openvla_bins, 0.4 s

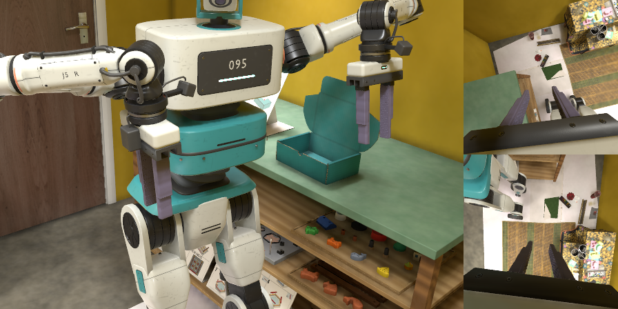R -132 88 940, 3 89 45, 57 35 -74, 43. L 318 -43 1177, 6 96 26, -82 20 -54, 60. Base. Camera 722, 4 -92 -40

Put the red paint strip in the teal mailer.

128 128 128 128 128 128 87 128 128 128 128 128 128 119 105 128 128
